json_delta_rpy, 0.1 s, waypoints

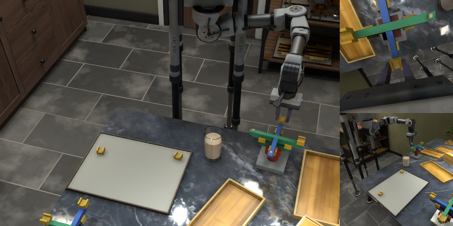R 612 285 165, 0 0 -100, -34 -94 0, 29. Base. Camera 1881 -45 1358, -73 -6 -68, -5 100 -4

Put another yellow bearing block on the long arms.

{"arm": {"position": {"x": -0.1, "y": -0.1, "z": 0.2}, "grip": 0.38}, "base": {"forward": -0.4, "left": 0.4, "turn_left": 0.0}}
